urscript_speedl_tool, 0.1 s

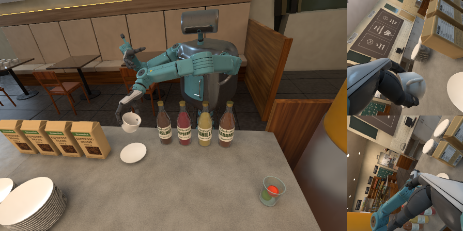R -208 235 877, 82 -17 -54, -43 43 -79, 96, tips 15 -12 123, 21 106 124, 4 106 125. L -246 444 606, 3 86 -51, 72 33 61, 70, tips 15 -5 125, 21 -88 126, 4 -92 125. Camera 685, -5 58 81, 100 9 0

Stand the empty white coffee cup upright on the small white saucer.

speedl(in_tool([0.000, 0.000, 0.000, 0.00, 0.00, 0.00]), a=5) # right
rq_move(0) # right
set_thumb([0.000, 0.000, 0.000]) # right
set_index([0.000, 0.000, 0.000]) # right
set_middle([0.000, 0.000, 0.000]) # right
speedl(in_tool([0.099, -0.003, 0.011, -0.10, -0.47, 0.58]), a=5) # left
rq_move(107) # left
set_thumb([0.000, 0.000, 0.000]) # left
set_index([0.000, 0.000, 0.000]) # left
set_middle([0.000, 0.000, 0.000]) # left
